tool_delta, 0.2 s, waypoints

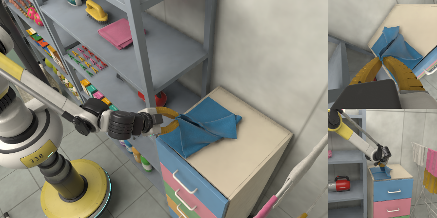R -16 785 584, 62 61 50, 19 50 -85, 3. Camera 1927, -6 78 63, 100 8 0

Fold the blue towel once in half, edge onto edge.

R483502503500498487501
